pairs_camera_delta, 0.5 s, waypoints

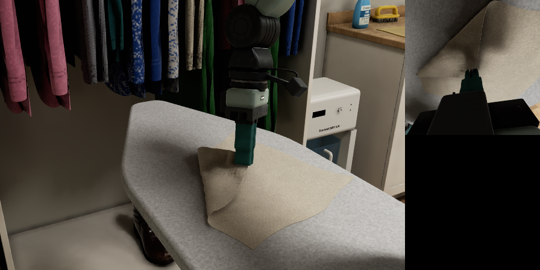R 74 40 801, -5 98 18, 39 -15 91, 2. Camera 1272, 0 -92 -40

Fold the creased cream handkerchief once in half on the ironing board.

position x=+33 y=-19 z=+47 rotation rx=-5.3 ry=-34.3 rz=-11.5 grip=-2
